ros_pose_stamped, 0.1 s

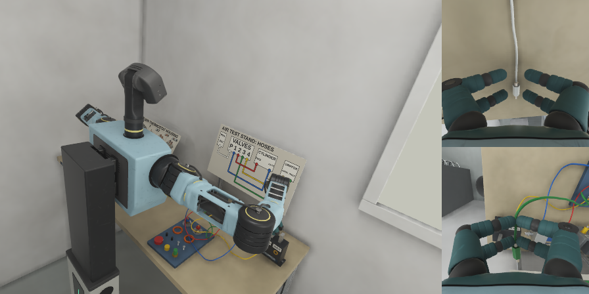R 372 -419 198, 1 1 -100, -17 99 1, 0, tips 19 -7 110, 19 9 110, -19 9 110, -19 -8 110. L 242 287 28, 0 0 -100, -14 -99 0, 22, tips 19 19 109, 19 -19 109, -19 -19 109, -19 19 109. Base. Camera -380 -732 856, 72 57 -39, 66 -73 15
right_pose: {position: {x: 0.3718, y: -0.4185, z: 0.1982}, orientation: {x: -0.083, y: 0.996, z: 0.006, w: 0.003}}
right_gripper: {position: 0.0000}
right_thumb: {thumb_x: 0.0186, thumb_y: -0.0067, thumb_z: 0.1097}
right_index: {index_x: 0.0186, index_y: 0.0086, index_z: 0.1100}
right_middle: {middle_x: -0.0186, middle_y: 0.0085, middle_z: 0.1099}
right_ring: {ring_x: -0.0186, ring_y: -0.0081, ring_z: 0.1101}
left_pose: {position: {x: 0.2423, y: 0.2873, z: 0.0278}, orientation: {x: 0.997, y: -0.071, z: 0.000, w: 0.001}}
left_gripper: {position: 0.0223}
left_thumb: {thumb_x: 0.0186, thumb_y: 0.0194, thumb_z: 0.1093}
left_index: {index_x: 0.0186, index_y: -0.0190, index_z: 0.1091}
left_middle: {middle_x: -0.0186, middle_y: -0.0193, middle_z: 0.1090}
left_ring: {ring_x: -0.0186, ring_y: 0.0191, ring_z: 0.1088}
base: {forward: 0.0000, left: 0.0000, turn_left: 0.000}

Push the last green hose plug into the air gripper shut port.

right_pose: {position: {x: 0.3758, y: -0.4490, z: 0.1426}, orientation: {x: -0.018, y: 1.000, z: 0.002, w: -0.026}}
right_thumb: {thumb_x: 0.0186, thumb_y: -0.0027, thumb_z: 0.1068}
right_index: {index_x: 0.0186, index_y: 0.0028, index_z: 0.1062}
right_middle: {middle_x: -0.0186, middle_y: 0.0025, middle_z: 0.1059}
right_ring: {ring_x: -0.0186, ring_y: -0.0022, ring_z: 0.1061}
left_gripper: {position: 0.0228}
left_thumb: {thumb_x: 0.0186, thumb_y: 0.0199, thumb_z: 0.1094}
left_index: {index_x: 0.0186, index_y: -0.0193, index_z: 0.1090}
left_middle: {middle_x: -0.0186, middle_y: -0.0193, middle_z: 0.1089}
left_ring: {ring_x: -0.0186, ring_y: 0.0199, ring_z: 0.1090}
base: {forward: -0.0001, left: 0.0001, turn_left: 0.000}
